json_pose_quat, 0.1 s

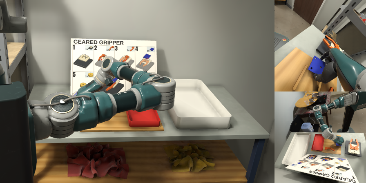R 431 -371 33, 0 -1 -100, 34 94 -1, 35, tips 14 13 124, 14 80 125, 6 45 63, -10 43 56, -22 42 51. Base. Camera -683 12 656, 80 -44 -41, -46 -89 7
{"arm": {"position": [0.431, -0.371, 0.033], "rotation": [0.001, -0.170, -0.985, 0.003], "gripper": 0.035, "thumb": [0.014, 0.013, 0.124], "index": [0.014, 0.080, 0.125], "middle": [0.006, 0.045, 0.063], "ring": [-0.010, 0.043, 0.056], "little": [-0.022, 0.042, 0.051]}, "base": [0.000, 0.000, 0.000]}

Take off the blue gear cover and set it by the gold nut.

{"arm": {"gripper": 0.033, "little": [-0.021, 0.041, 0.051]}}
